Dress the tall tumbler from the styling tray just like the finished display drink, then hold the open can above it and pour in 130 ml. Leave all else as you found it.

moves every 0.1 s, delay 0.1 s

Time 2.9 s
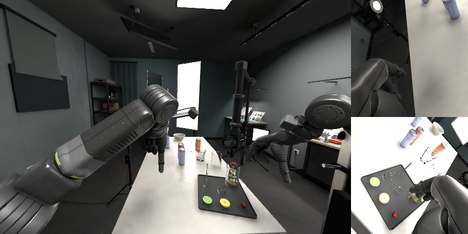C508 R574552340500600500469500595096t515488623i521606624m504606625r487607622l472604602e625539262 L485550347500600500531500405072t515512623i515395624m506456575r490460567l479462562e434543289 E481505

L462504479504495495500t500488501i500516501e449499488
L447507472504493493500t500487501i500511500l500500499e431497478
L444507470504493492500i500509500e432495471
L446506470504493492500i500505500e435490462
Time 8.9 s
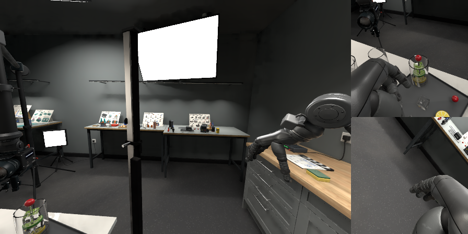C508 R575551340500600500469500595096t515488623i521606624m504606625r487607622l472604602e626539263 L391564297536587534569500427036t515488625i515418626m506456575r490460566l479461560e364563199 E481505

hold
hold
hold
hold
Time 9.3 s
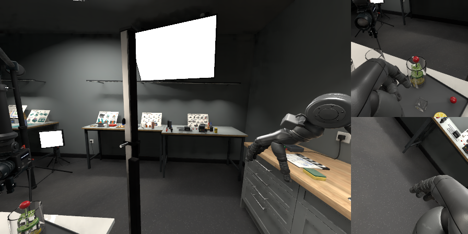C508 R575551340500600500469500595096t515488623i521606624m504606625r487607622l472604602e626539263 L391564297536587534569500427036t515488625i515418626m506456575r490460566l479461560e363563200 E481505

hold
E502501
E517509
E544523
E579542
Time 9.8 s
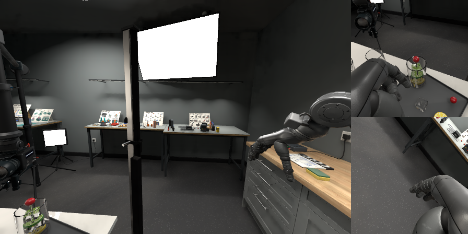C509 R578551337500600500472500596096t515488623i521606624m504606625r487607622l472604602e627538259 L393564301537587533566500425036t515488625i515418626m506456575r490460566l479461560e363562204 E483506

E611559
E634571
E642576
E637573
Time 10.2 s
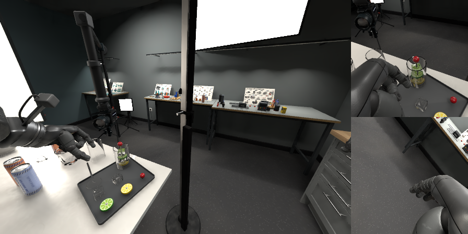C523 R618546291500600500517500599096t515488623i521606624m504606625r487607622l472604602e627533199 L435559340548587514527500404036t515488625i515418626m506456575r490460566l479461560e366557266 E509519

E619563
E588546
E551527
hold
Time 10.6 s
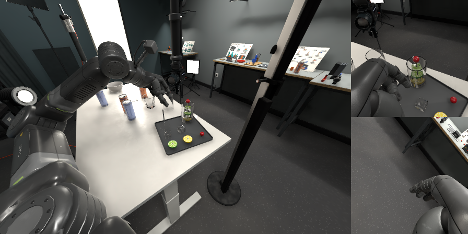C537 R633541230500600500561500579096t515488623i521606624m504606625r487607622l472604602e599528144 L495553358549587490479500402036t515488625i515418626m506456575r490460566l479461560e399552325 E537534

hold
hold
hold
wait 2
L506519500
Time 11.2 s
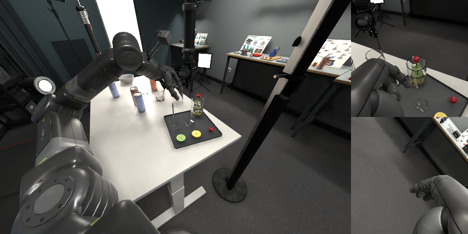C538 R633540223500600500565500576096t515488623i521606624m504606625r487607622l472604602e594527139 L501553358548587487474500404036t515488625i515418626m506456575r490460566l479461560e404552330 E539536

L512539500500501500500
L516551500
L515550501
L515550500500501500500
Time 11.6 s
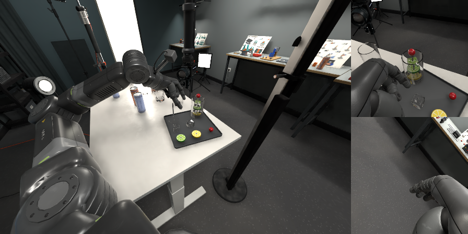C538 R633540223500600500565500576096t515488623i521606624m504606625r487607622l472604602e594527139 L505566358548587487473500404036t515488625i515418626m506456575r490460566l479461560e402553329 E539536

L515550500
L515549500
L514547500500501500500
L510530500
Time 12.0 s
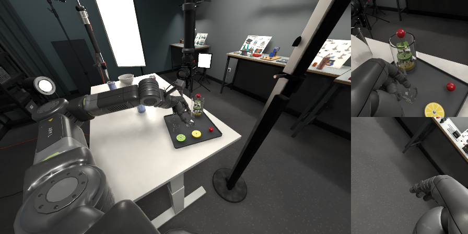C538 R633540223500600500565500576096t515488623i521606624m504606625r487607622l472604602e594527139 L511586358548587486472500404036t515488625i515418626m506456575r490460566l479461560e403556330 E539536

hold
L500500501
hold
L500500500
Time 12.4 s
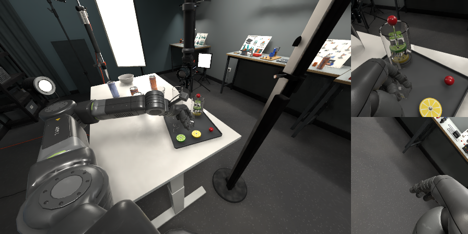C538 R633540223500600500565500576096t515488623i521606624m504606625r487607622l472604602e594527139 L513594357548587486471500404036t515488625i515418626m506456575r490460566l479461560e404558331 E539536

L505509499
L513526498
L518535497
L517533497e515509511
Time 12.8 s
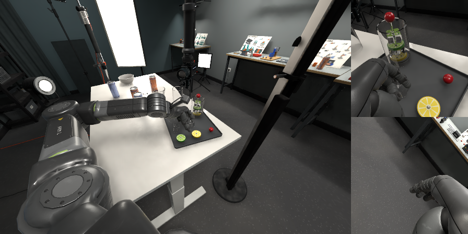C538 R633540223500600500565500576096t515488623i521606624m504606625r487607622l472604602e595527139 L516598357548587486471500404036t515488625i515418626m506456575r490460566l479461560e406559333 E539536

L513523497
L508513498
L504507498
L501503500
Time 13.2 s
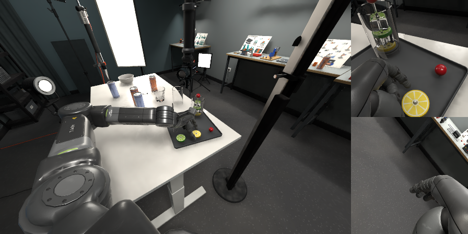C538 R633540223500600500565500576096t515488623i521606624m504606625r487607622l472604602e594527139 L521609355548587486471500404036t515488625i515418626m506456575r490460566l479461560e411562336 E539536

hold
hold
Lt500496500i500505500
hold
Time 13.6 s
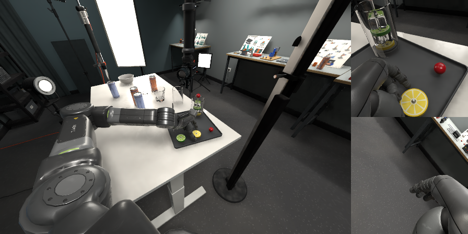C538 R633540223500600500565500576096t515488623i521606624m504606625r487607622l472604602e594527139 L521609355548587486471500404036t515488625i515418626m506456575r490460566l479461560e412563336 E539536

Lt500496500i500505500
Lt500496500i500506500
Lt500496500
Lt500496500i500506500
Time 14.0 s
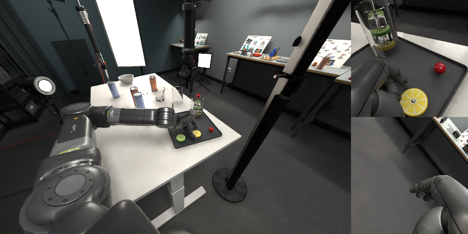C538 R633540223500600500565500576096t515488623i521606624m504606625r487607622l472604602e594527139 L521609355548587486471500404028t515484625i515425626m506456575r490460566l479461560e412563336 E539536

Li500505499m500500499
Lt500490498i501510498m500500497r500500498l500500498
Lt501484497i502515496r500500497l501500497
Lt501483497i502515497m500500497
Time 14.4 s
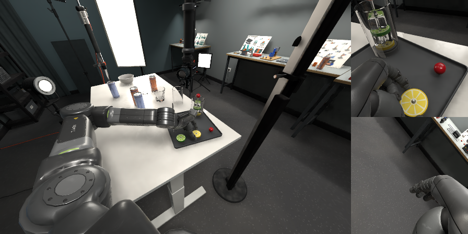C538 R633540223500600500565500576096t515488623i521606624m504606625r487607622l472604602e594527139 L521609355548587486471500404026t515483624i515427625m506456573r490460565l478461559e412563336 E539536

Lt501483497i502516497m500500497r500500497l501499497
Lm500500497r500500497
Lt501483497m500500497l500500498
Lm500500497r500499497l500500498
hold
L500499500m500500497r500499497l500499498
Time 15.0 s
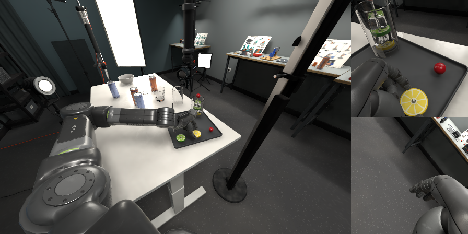C538 R633540223500600500565500576096t515488623i521606624m504606625r487607622l472604602e594527139 L521609355548587486471500404025t515482624i515427626m506456567r490459559l479460554e412563336 E539536

L500496500
L500490501m500500497r500499498l500499498
L498481502
L495472504499499500500
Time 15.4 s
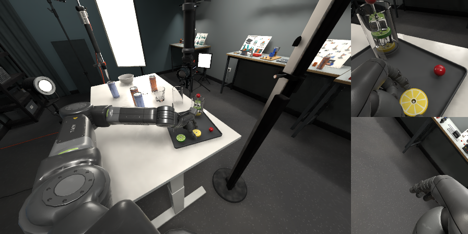C538 R633540223500600500565500576096t515488623i521606624m504606625r487607622l472604602e594527139 L521607355548587486471500404025t515482624i515427626m506456564r490458557l478459552e412562336 E539536

L484468510500498500500m500499499r500499499
L471469516500498500500
L463469520500497500500
L462468522500497500500
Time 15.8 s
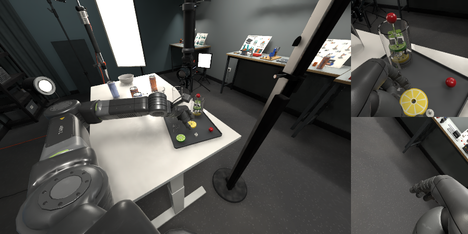C538 R633540223500600500565500576096t515488623i521606624m504606625r487607622l472604602e594527139 L513595360548587487474500404026t515482624i515427626m506455563r490458556l478459551e406559333 E539536

L463468523500497500500
L464469522499497500500
L464469522499497500500
L464470523500497500500
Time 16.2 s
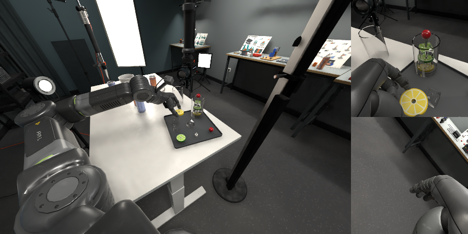C538 R633540223500600500565500576096t515488623i521606624m504606625r487607622l472604602e594527139 L499582369549586489478499402026t515482624i515427626m506455563r490457556l478459551e397555324 E539536

L467477525500497500500
L472486529500497500500
L479502536500497500500
L486513540500497500500
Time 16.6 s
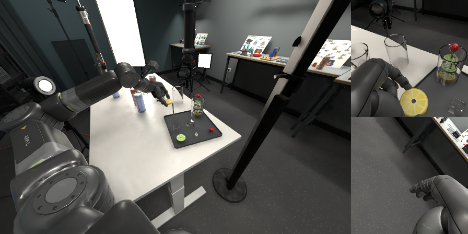C538 R633540223500600500565500576096t515488623i521606624m504606625r487607622l472604602e595527139 L486574380550586491482500402026t515482624i515427626m506455563r490457556l478459551e393553320 E539536

L493513528
hold
L501501501
hold
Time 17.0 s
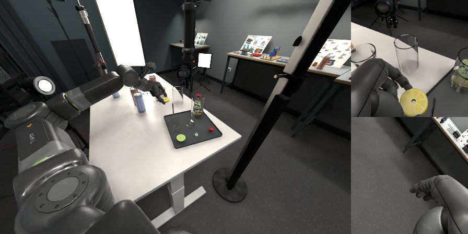C538 R633540223500600500565500576096t515488623i521606624m504606625r487607622l472604602e595527139 L483578389550586491484499401026t515482624i515427626m506455563r490457556l478459551e394554321 E539536

hold
L501499500500499500500
L503500501
L513502500
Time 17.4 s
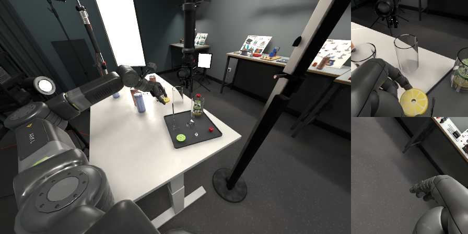C538 R633540223500600500565500576096t515488623i521606624m504606625r487607622l472604602e595527139 L483578389550586492485500401026t515482624i515427626m506455563r490457556l478459551e394554321 E539536

L524504498
L526504497
L520503499
L510504500
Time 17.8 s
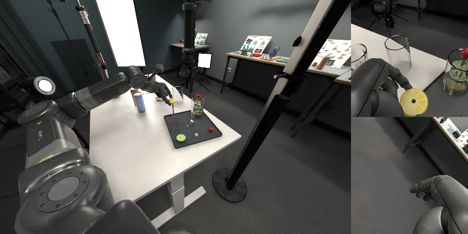C538 R633540223500600500565500576096t515488623i521606624m504606625r487607622l472604602e594527139 L491579388550586492485500401026t515482624i515427626m506455563r490457556l478459551e398555325 E539536

L503506500
L500508500
L500508500
hold
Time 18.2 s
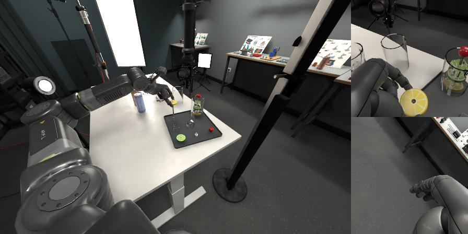C538 R633540223500600500565500576096t515488623i521606624m504606625r487607622l472604602e595527139 L493582388550586492485500401026t515482624i515427626m506455563r490457556l478459551e399555326 E539536

hold
L500500500
hold
hold
L501515501
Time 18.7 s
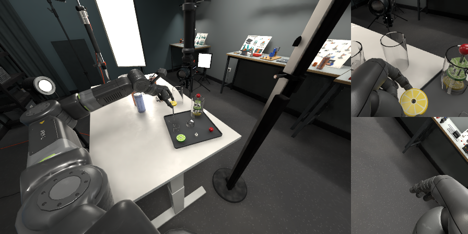C538 R633540223500600500565500576096t515488623i521606624m504606625r487607622l472604602e594527139 L493583388550586492485500401026t515482624i515427626m506455563r490457556l478459551e399555326 E539536

L501530501
L500539500
L500539500
L500539500
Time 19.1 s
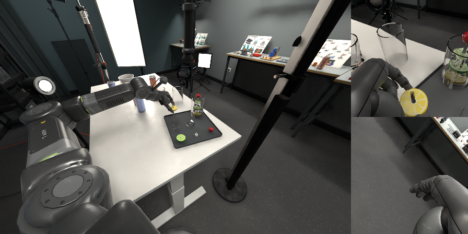C538 R633540223500600500565500576096t515488623i521606624m504606625r487607622l472604602e594527139 L493593388550586492485500401026t515482624i515427626m506455563r490457556l478459551e398556325 E539536

L500537500
L500527500
L500515501
hold
